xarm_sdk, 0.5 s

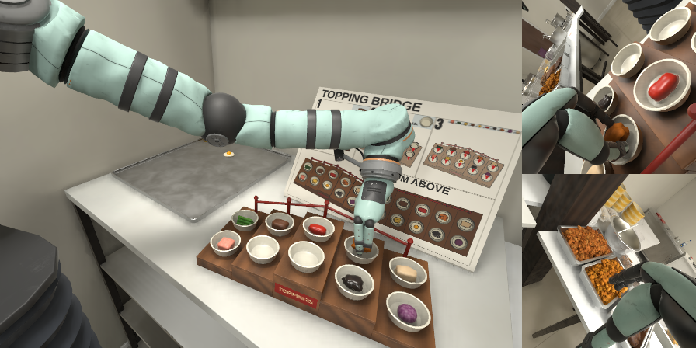R 390 -210 284, 0 0 -100, 100 0 0, 81, tips 13 -10 103, 18 89 104, 3 89 105. L 517 365 69, 7 -1 -100, 12 99 0, 11, tips 13 -22 104, 13 -55 105, 5 -37 60. Base. Camera 448 -19 394, -25 84 -48, 96 29 1
right.set_servo_cartesian([389.7, -209.9, 283.9, -179.7, 0.1, 90.0])
right.set_gripper_position(850)
right.move_thumb(12.6, -10.3, 103.3)
right.move_index(17.8, 89.0, 104.3)
right.move_middle(3.4, 89.5, 105.3)
left.set_servo_cartesian([517.5, 365.2, 68.6, -180.0, 3.9, 172.8])
left.set_gripper_position(121)
left.move_thumb(12.9, -21.8, 104.2)
left.move_index(12.7, -55.2, 105.1)
left.move_middle(5.5, -36.6, 59.6)
base.move(0.0, 0.0, 0.0)

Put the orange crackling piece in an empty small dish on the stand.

right.set_servo_cartesian([389.6, -210.0, 284.0, -179.7, 0.1, 90.0])
left.set_servo_cartesian([517.9, 365.9, 64.1, -180.1, 3.9, 172.9])
left.set_gripper_position(87)
left.move_thumb(13.0, -24.3, 103.7)
left.move_index(12.9, -53.1, 104.7)
left.move_middle(5.4, -36.4, 60.3)
